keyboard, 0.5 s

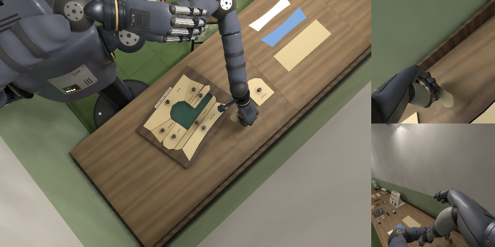R -6 482 344, 55 64 54, 82 -30 -48, 96, tips 15 -12 123, 21 106 124, 4 106 125, -13 107 122, -28 104 102. L 272 1096 208, 0 100 0, -62 0 79, 10, tips 15 -35 124, 22 -60 125, 4 -60 126, -13 -54 122, -28 -56 109. Camera 1181, 1 99 17, 100 -1 0

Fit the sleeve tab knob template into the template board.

L> a22 w9 e18 x10
